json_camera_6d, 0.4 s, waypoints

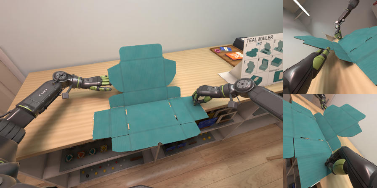R 295 49 669, -15 61 78, -81 -52 25, 0, tips 14 51 121, 24 49 125, 4 50 124, -12 51 122, -28 53 109. L -194 -3 692, 47 53 71, -85 48 21, 30, tips 55 -103 75, 26 -143 97, 5 -153 102, -18 -145 97, -40 -123 85. Base. Head 12 46. Camera 1381, 0 -70 -72
{"right": {"position": [0.295, 0.049, 0.669], "rotation": [-0.559, 0.595, -0.577, -0.815, -0.522, 0.251], "gripper": 0.000, "thumb": [0.014, 0.051, 0.121], "index": [0.024, 0.049, 0.125], "middle": [0.004, 0.050, 0.124], "ring": [-0.012, 0.051, 0.122], "little": [-0.028, 0.053, 0.109]}, "left": {"position": [-0.194, -0.003, 0.692], "rotation": [0.228, 0.699, -0.678, -0.854, 0.478, 0.206], "gripper": 0.030, "thumb": [0.055, -0.103, 0.075], "index": [0.026, -0.143, 0.097], "middle": [0.005, -0.153, 0.102], "ring": [-0.018, -0.145, 0.097], "little": [-0.040, -0.123, 0.085]}, "base": [0.000, 0.000, 0.000], "head": [0.201, 0.801]}

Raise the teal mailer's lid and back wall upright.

{"right": {"position": [0.296, 0.052, 0.672], "rotation": [-0.560, 0.595, -0.577, -0.815, -0.520, 0.256], "gripper": 0.000, "thumb": [0.019, 0.072, 0.109], "index": [0.019, 0.034, 0.117], "middle": [0.005, 0.043, 0.120], "ring": [-0.012, 0.051, 0.122], "little": [-0.027, 0.054, 0.109]}, "left": {"position": [-0.198, -0.007, 0.661], "rotation": [0.228, 0.701, -0.675, -0.864, 0.466, 0.192], "gripper": 0.030, "thumb": [0.055, -0.103, 0.075], "index": [0.027, -0.144, 0.097], "middle": [0.005, -0.153, 0.101], "ring": [-0.018, -0.146, 0.097], "little": [-0.040, -0.123, 0.085]}, "base": [0.000, 0.000, 0.000], "head": [0.200, 0.800]}
